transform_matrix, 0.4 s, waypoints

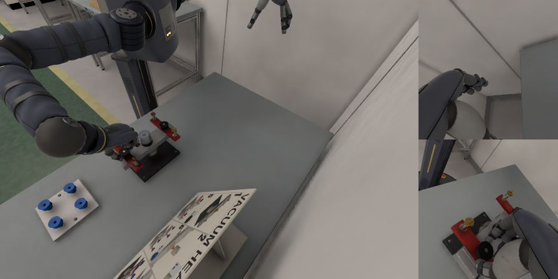R 183 -574 117, 0 0 -100, 11 99 0, 15, tips 16 26 124, 15 68 126, 6 45 69, -10 42 62, -21 40 56. L 523 -84 313, 0 0 -100, -100 0 0, 96, tips 15 12 123, 21 -106 124, 4 -106 125, -13 -107 122, -28 -104 102. Base. Camera 486 -830 587, -12 61 -78, 97 23 3
right matrix: -0.994 0.108 0.001 0.183 0.108 0.994 0.001 -0.574 -0.001 0.001 -1.000 0.117; gripper: 0.015; thumb: 0.016 0.026 0.124; index: 0.015 0.068 0.126; middle: 0.006 0.045 0.069; ring: -0.010 0.042 0.062; little: -0.021 0.040 0.056
left matrix: 0.001 -1.000 -0.001 0.523 -1.000 -0.001 0.000 -0.084 0.000 0.001 -1.000 0.313; gripper: 0.096; thumb: 0.015 0.012 0.123; index: 0.021 -0.106 0.124; middle: 0.004 -0.106 0.125; ring: -0.013 -0.107 0.122; little: -0.028 -0.104 0.102
base: 0.000 0.000 0.000

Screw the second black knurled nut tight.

right matrix: -0.994 0.109 0.001 0.183 0.109 0.994 0.000 -0.574 -0.001 0.000 -1.000 0.118; gripper: 0.014; thumb: -0.001 0.028 0.124; index: 0.030 0.065 0.125; little: -0.021 0.041 0.056
left matrix: 0.001 -1.000 0.000 0.523 -1.000 -0.001 0.000 -0.084 0.000 0.000 -1.000 0.313
